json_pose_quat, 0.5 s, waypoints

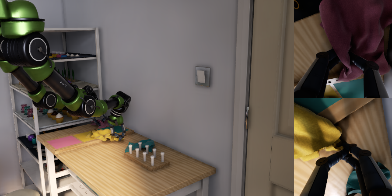R 630 75 803, 26 1 -97, 88 -42 23, 0, tips 0 6 140, 12 7 149, -12 -7 142. L 673 421 798, 0 -1 -100, 92 -38 0, 0, tips 0 13 143, 12 2 144, -12 2 144. Base. Camera -204 -1303 1383, 59 78 -21, 80 -60 -3
{"right": {"position": [0.630, 0.075, 0.803], "rotation": [0.067, 0.834, 0.536, 0.114], "gripper": 0.000, "thumb": [0.000, 0.006, 0.140], "index": [0.012, 0.007, 0.149], "middle": [-0.012, -0.007, 0.142]}, "left": {"position": [0.673, 0.421, 0.798], "rotation": [0.002, 0.832, 0.555, -0.003], "gripper": 0.000, "thumb": [0.000, 0.013, 0.143], "index": [0.012, 0.002, 0.144], "middle": [-0.012, 0.002, 0.144]}, "base": [0.000, 0.000, 0.000]}

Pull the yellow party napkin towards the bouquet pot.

{"right": {"position": [0.631, 0.065, 0.801], "rotation": [0.073, 0.838, 0.530, 0.110], "thumb": [0.000, 0.026, 0.124], "index": [0.012, -0.025, 0.129], "middle": [-0.012, -0.022, 0.131]}, "left": {"position": [0.674, 0.425, 0.798], "rotation": [0.001, 0.831, 0.556, -0.001], "thumb": [0.000, -0.014, 0.127], "index": [0.012, 0.022, 0.131], "middle": [-0.012, 0.022, 0.131]}}
